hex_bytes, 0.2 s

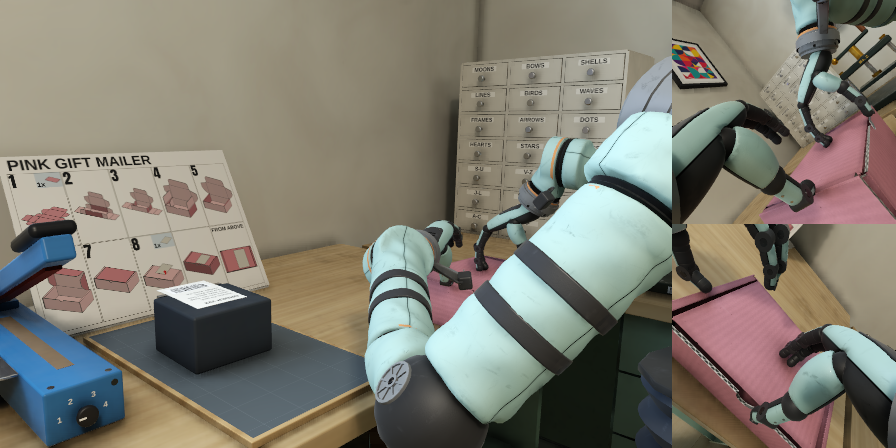R 280 234 917, 1 100 -4, -71 4 70, 61, tips 13 2 105, 18 77 106, 3 75 106. L 187 211 871, 41 65 64, -24 76 -61, 57, tips 13 -3 102, 18 -73 105, 3 -73 105. Base. Camera 1118, 0 17 98, 100 -1 0

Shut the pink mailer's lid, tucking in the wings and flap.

7F37FC7F18218008003CF8008008008008008008008008008007F67F08008008002CC800800800800800800800800800800800800
